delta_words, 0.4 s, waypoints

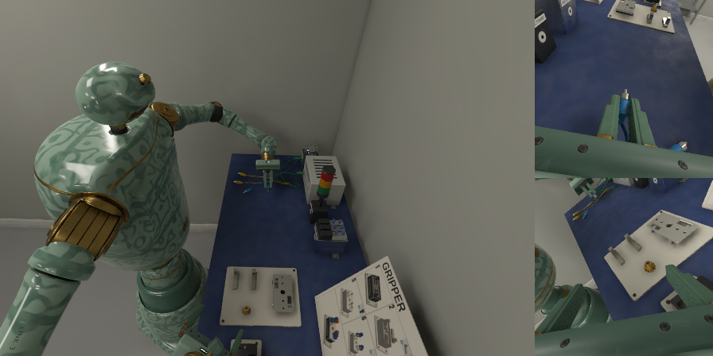R -100 708 229, 24 50 83, 88 24 -40, 110. L 31 768 816, 4 54 -84, -100 4 -2, 13. Base. Camera 835, 2 66 75, 100 -3 0

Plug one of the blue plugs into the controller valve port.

R right 0 L right 28 up 4 away 11 tipnear 5 ccw 25 tipright 1 close 13 B500500500
